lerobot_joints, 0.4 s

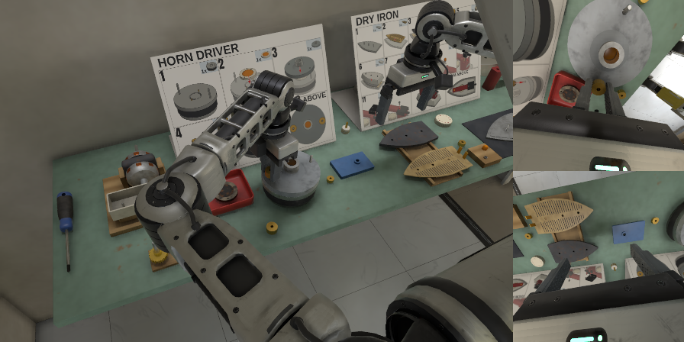R joints 91 48 -85 90 -89 95 -138, 490 -256 157, 0 0 -100, 0 100 0, 110. L joints 81 19 -83 77 81 -92 157, 507 70 92, 0 0 -100, -99 -16 0, 23. Torso joints 379. Base. Camera 37 322 677, 61 -28 -74, -43 -90 -1
{"right_j1.pos": 91.0, "right_j2.pos": 48.4, "right_j3.pos": -85.4, "right_j4.pos": 90.1, "right_j5.pos": -89.4, "right_j6.pos": 95.3, "right_j7.pos": -138.2, "right_grip.pos": 100, "left_j1.pos": 81.3, "left_j2.pos": 19.1, "left_j3.pos": -82.8, "left_j4.pos": 77.0, "left_j5.pos": 81.0, "left_j6.pos": -92.4, "left_j7.pos": 156.6, "left_grip.pos": 21, "t1.pos": 379.4, "forward.pos": 0.0, "left.pos": 0.0, "turn_left.pos": 0.0}

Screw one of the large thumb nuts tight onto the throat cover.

{"right_j1.pos": 91.0, "right_j2.pos": 48.4, "right_j3.pos": -85.4, "right_j4.pos": 90.1, "right_j5.pos": -89.4, "right_j6.pos": 95.3, "right_j7.pos": -138.2, "right_grip.pos": 100, "left_j1.pos": 80.4, "left_j2.pos": 19.0, "left_j3.pos": -83.2, "left_j4.pos": 76.5, "left_j5.pos": 80.3, "left_j6.pos": -91.5, "left_j7.pos": 156.2, "left_grip.pos": 10, "t1.pos": 379.5, "forward.pos": -0.1, "left.pos": 0.0, "turn_left.pos": 0.0}
